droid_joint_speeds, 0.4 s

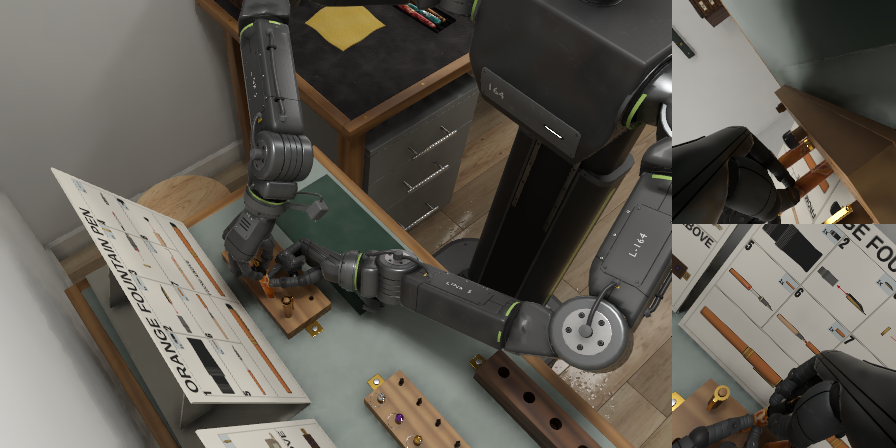R joints 101 34 -117 98 66 -53 75, 571 -109 110, -12 5 -99, 99 4 -12, 5, tips 12 31 103, 20 49 105, 5 49 104, -8 34 49, -18 34 44. L joints 58 21 -96 91 -52 -25 31, 555 -103 68, 96 -25 -14, 26 97 0, 0, tips 12 -33 104, 14 -46 105, 5 -37 55, -8 -35 49, -18 -34 45. Torso joints 742. Base. Camera 791 344 917, -37 -45 -81, -78 63 0

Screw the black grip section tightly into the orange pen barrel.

[0.20, -0.67, -0.37, -0.54, 0.76, -0.66, 1.32, 1.00, -0.002, -0.018, 0.007, 0.002, 0.012, 0.005, 0.000, 0.008, 0.004, 0.000, 0.002, -0.003, 0.000, 0.000, 0.000, 0.01, 0.00, -0.01, 0.01, 0.02, -0.01, -0.01, 1.00, 0.002, 0.008, 0.000, 0.000, -0.005, 0.001, 0.000, 0.000, 0.000, 0.000, 0.000, 0.000, 0.000, 0.000, 0.000, -0.004, 0.000, 0.000, 0.000]
